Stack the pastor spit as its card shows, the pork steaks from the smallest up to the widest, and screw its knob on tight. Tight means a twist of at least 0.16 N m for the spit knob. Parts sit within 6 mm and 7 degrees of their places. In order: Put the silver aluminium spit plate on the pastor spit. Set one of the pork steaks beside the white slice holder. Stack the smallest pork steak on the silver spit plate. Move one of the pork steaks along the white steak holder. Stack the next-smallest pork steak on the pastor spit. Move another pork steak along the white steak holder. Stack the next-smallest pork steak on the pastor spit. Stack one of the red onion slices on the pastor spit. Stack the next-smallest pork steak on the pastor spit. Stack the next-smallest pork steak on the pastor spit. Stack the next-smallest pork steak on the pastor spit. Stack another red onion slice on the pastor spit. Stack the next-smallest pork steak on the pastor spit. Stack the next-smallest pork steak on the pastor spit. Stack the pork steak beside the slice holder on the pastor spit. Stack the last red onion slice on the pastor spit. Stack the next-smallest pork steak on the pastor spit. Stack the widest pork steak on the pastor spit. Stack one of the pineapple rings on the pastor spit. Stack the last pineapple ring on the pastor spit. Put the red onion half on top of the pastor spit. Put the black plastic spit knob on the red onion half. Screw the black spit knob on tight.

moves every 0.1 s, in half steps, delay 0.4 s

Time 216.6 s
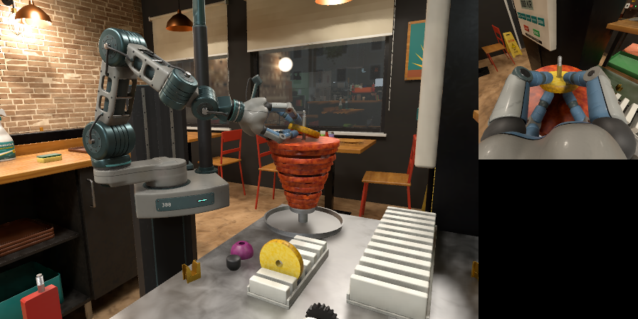C511 R536520479592528529503567426037t500472657i528500657m500528657r472500657e422464475

R453500485m500498500
R449492475494500503500m500498500r501500500
R444482454486502506500
R446484430472502514500
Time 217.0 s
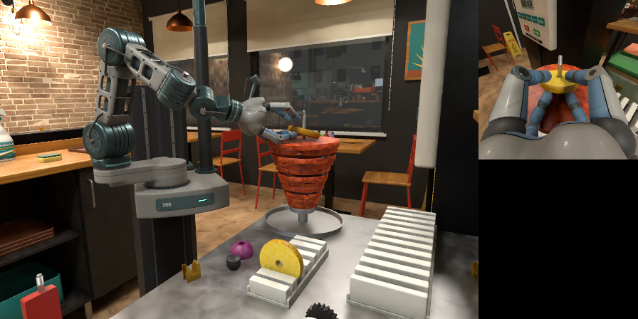C511 R534520478592528529503567426044t500470658i530500658m500532658r469500657e420464476

R454494413458502526500r501500500
R465510407449502537500
R475524414447500543500
R482534421450500546500
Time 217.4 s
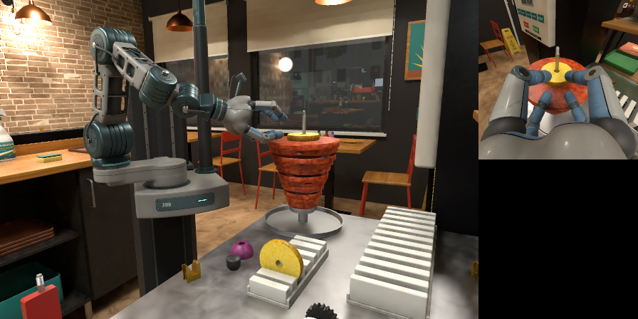C511 R523518472591531526501563423041t500470658i530500658m500530657r469500657e413462478

R488542427451502547500e517502497
R492548428451502550500e531504491
R495554431452500551500
R498558428455498551500
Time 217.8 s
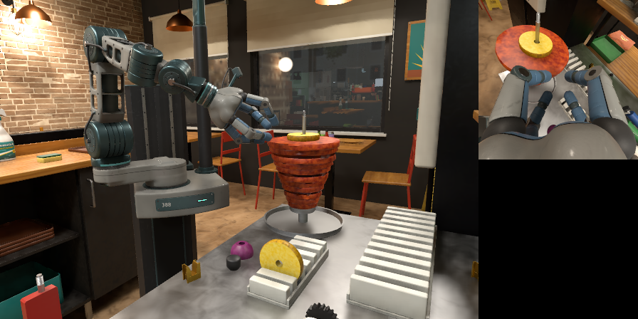C511 R515521454582557511490533406041t500470658i530500658m500530657r470500657e407461481

R498562425457498553500
R498564419458496554500
R498570411460494556500
R498570402464494554500
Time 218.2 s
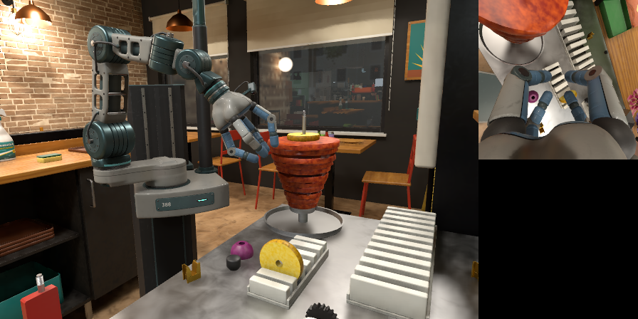C511 R512532438558581487485495401041t500470658i530500658m500530657r470500657e413462479

R500564402471492547500
R502554421479494533500
R507548450489498517500
R507534479494500506500
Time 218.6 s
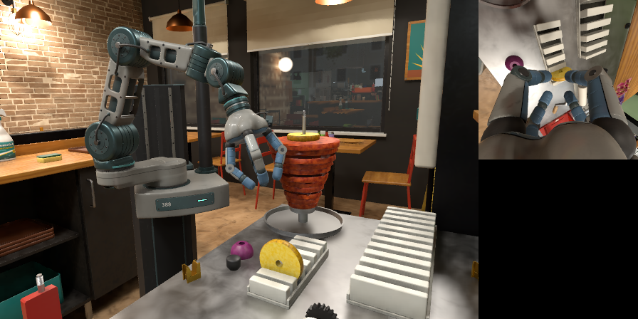C511 R511546420526590464498463407041t500470658i530500658m500530657r470500657e431465471

hold
R501504499
hold
hold
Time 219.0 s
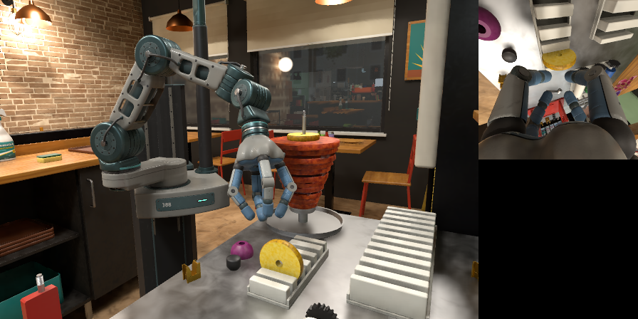C511 R511558404506588452512452413041t500470658i530500658m500530657r470500657e449472463

hold
R507520496t500498500i503500500m500502500r498500500
R514540491e521526493
R517552489m500502500r498500500
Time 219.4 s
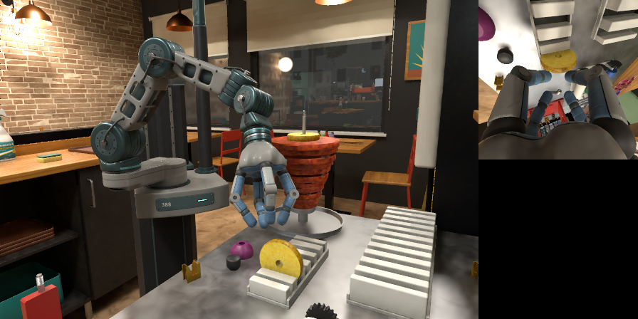C511 R511560403506587451512451414041t500470658i530500658m500530657r470500657e451473463

R513550490
R513540493
R511530494
R506516497
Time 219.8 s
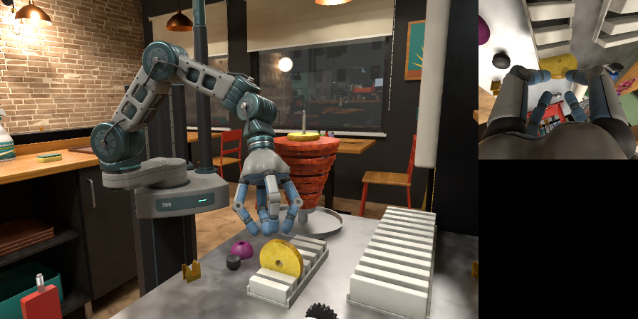C511 R513565402506587451512451414044t500468658i532500658m500531657r469500657e453476462

hold
hold
hold
hold
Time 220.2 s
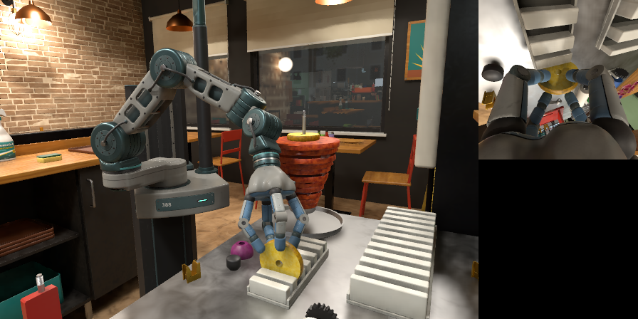C511 R516573400506587451512451414045t500468658i533500658m500532657r468500657e458480460

Rt500505500i494500500m500495500r505500500
hold
Rt500505500i494500500m500495500r505500500
Rt500506500i494500500m500495500r505500500
Rt500505500i494500500m500495500r505500500
Rt500506500i494500500m500495500r505500500
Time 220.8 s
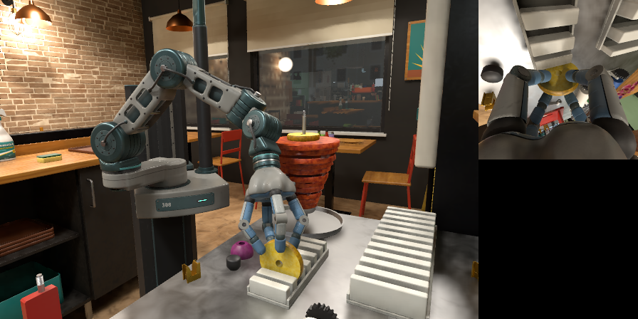C511 R516573400506587451512451414040t500471658i530500658m500530657r470500657e458480460

Rt500506497i490500496m500491496r509500496
Rt500518490i473500484m500473485r527500485
R497486500t500528482i459500470m500459471r541500471
R492460503t500529481i457500467m500457468r543500468
R493438513504506493500
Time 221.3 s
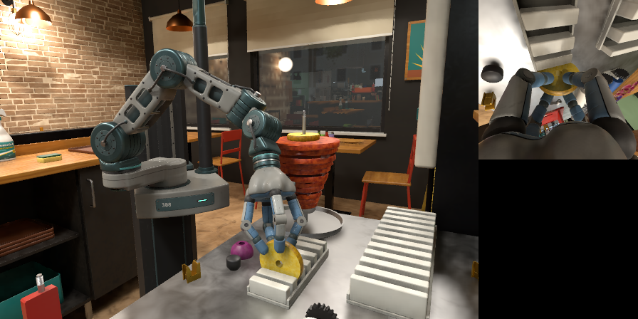C511 R516573400506587451512451414030t500476658i524500659m500525658r475500658e458480460

R503426528510512482500m500459470r541500470
R520424545521516467500t500527483m500460470r540500470
R530426558529516456500m500461471r539500471
R530426558535516447500
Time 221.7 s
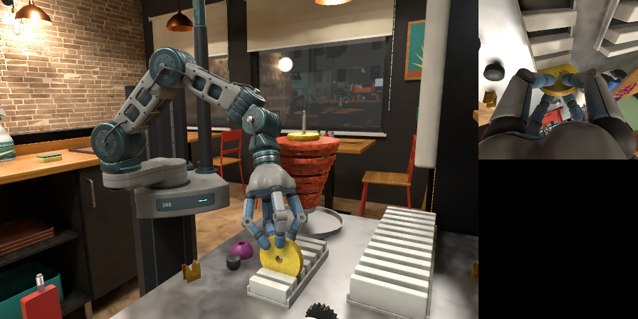C511 R516570402507588452513452413024t500479656i521500657m500522656r478500656e457479460

R525424555539514443500
R519418555540512442500
R513414555540508442500
R511410558539504440500
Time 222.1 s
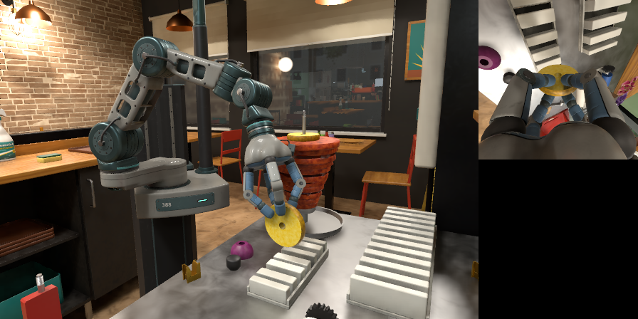C511 R519555410522590463495463407021t500480655i520500657m500520655r480500655e445472464

R508408561539502440500
R505406566540500442500
R505406575543496442500
R507408585543494444500
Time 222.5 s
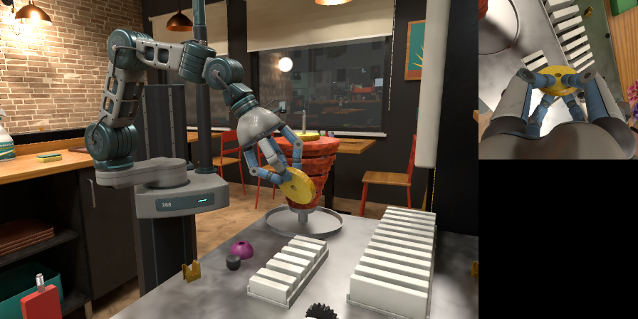C511 R524539422554582483477496403021t500480655i520500657m500520655r480500655e428466467

R508412595543492447500
R514422609542490451500t500526484m500462473r538500473e490504524
R518438619541488459500
R524460621534486469500
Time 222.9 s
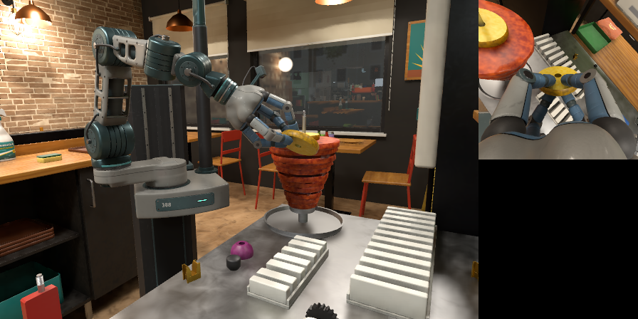C511 R526519436583556503482532407020t500480655i520500656m500520655r480500655e417464472

R529484613527486481500
R533504589517488489500
R530516555508494494500
R523520522
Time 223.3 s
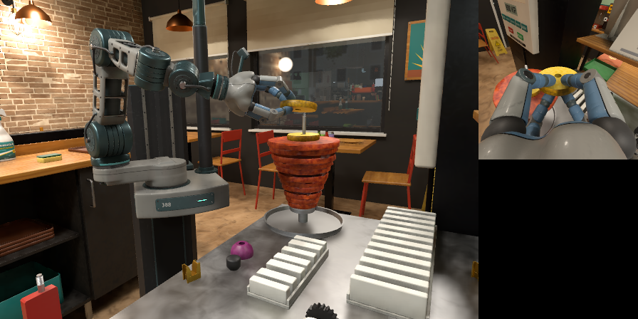C511 R529502459596522520502561421020t500480655i520500656m500520655r480500655e414464477

R511510506
hold
hold
hold
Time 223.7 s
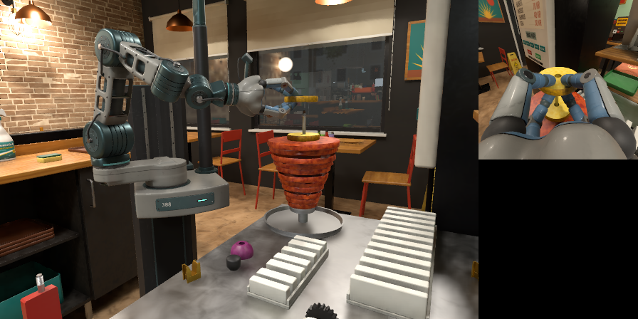C511 R535502478595510529514570430020t500480655i520500656m500519655r480500655e418464478

R500514500500500497500t500525484i459499467r537499473
R499528501500500494500
R500536500
R500532500
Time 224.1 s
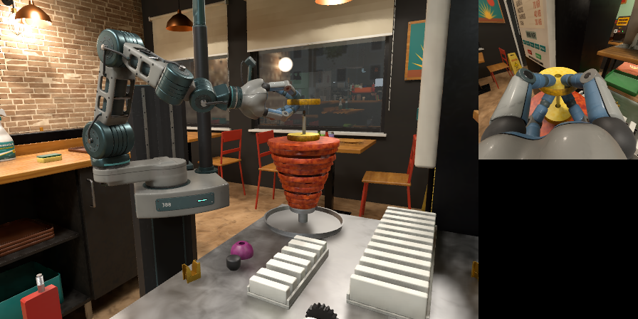C511 R537503478595509529514570430020t500480655i520500656m500519655r480500655e419464477

R500532500
R500532500500498503500
R501526501496498516500
R503522503490500530500
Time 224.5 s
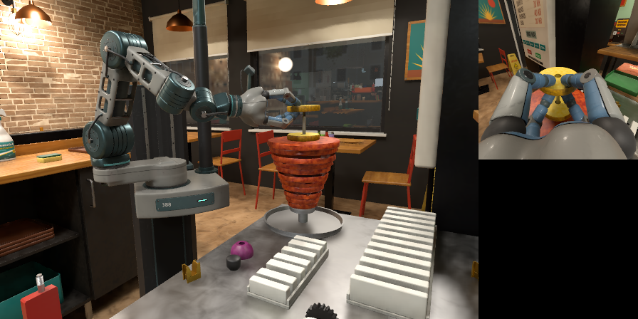C511 R537508478596507529516570430020t500481655i520500656m500519655r480500655e422466475

R503516503489500534500
R501514499490500533500
R500508497495500523500e486488503
hold
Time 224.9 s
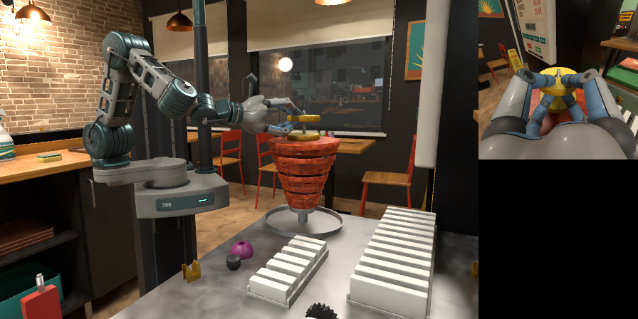C511 R537515479594515529511570429020t500481655i520500656m500519655r480500655e424467473

hold
hold
Rt500519489i467499477m501471481r529499481
Rt500507497i488500494m500489495r511500495
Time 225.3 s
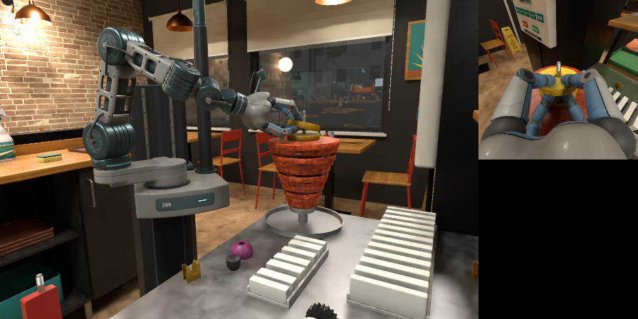C511 R537518479590534528498566425020t500481655i520500656m500519655r480500655e420464476

Rt500499500i501500500m500501500r499500500
R499500501t500497500i503500500m500503500r497500500
Rt500496500i504500500m500504500r496500500
hold
Rm500502500
Rr499500500
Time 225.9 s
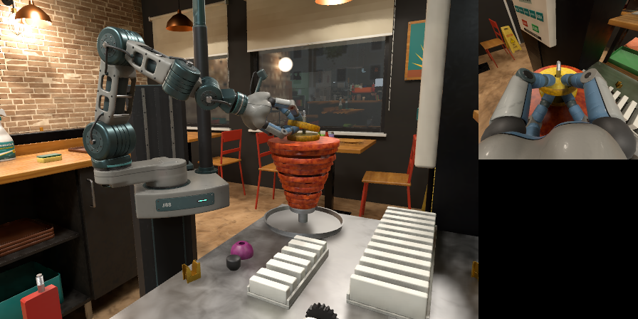C511 R537518479590534528498566425022t500479656i521500657m500521655r479500655e420463476

R499500499
R484502496
R470504490
R462508488m500500499
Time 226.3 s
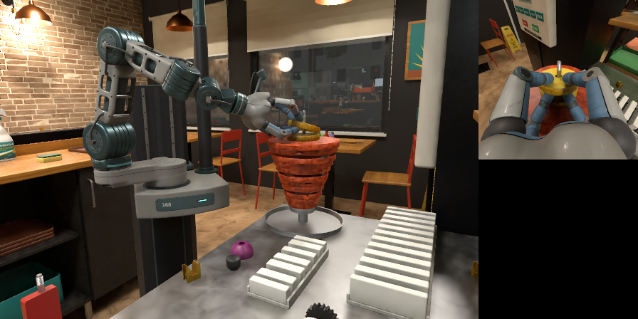C511 R537518479590534528498566425030t500475656i525500657m500525656r475500656e420463476

R460510486500502500500
R453502482500502503500i502500500
R442494474500504508500t500497501i504500500m500502501r498500501
R436498454502514524500t500496501m500503502r497500501
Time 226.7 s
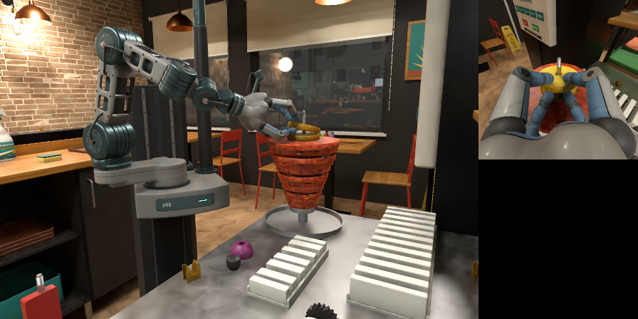C511 R534518478590534528498566425031t500475656i525500657m500525656r475500656e418463477

R434512438503524542500t500496501i503500500m500504502r496500501
R443534438502528555500i502500501r497500501
R453556442501528562500t500498501m500502501
R461574445499528564500
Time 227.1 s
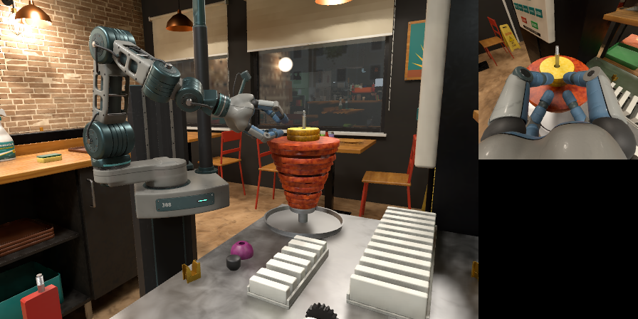C511 R524519474590536526495566425032t500475656i526500657m500525655r475500656e412462480

R466586447499528564500
R468596449501528562500
R471604447501526562500
R474610441499524561500
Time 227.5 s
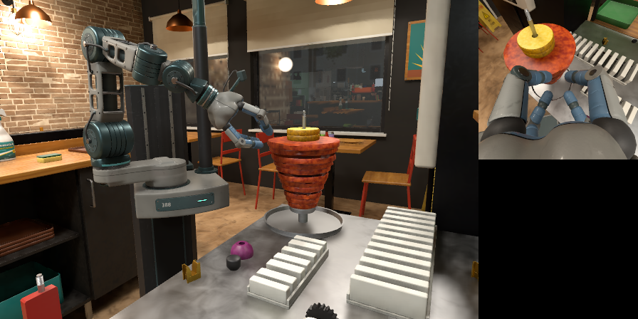C511 R512526461575565512460559430039t500471657i530500657m500529657r471500657e405461484

R475610437501524559500e608532444
R480604435502522552500
R482596441503518542500
R491578458502510527500
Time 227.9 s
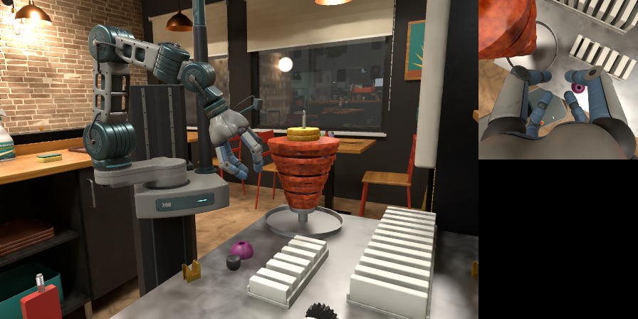C511 R504547450541591501427534441041t500470657i530500658m500530657r471500657e416462477

R497556480502504513500
R499528496499502504500
hold
hold
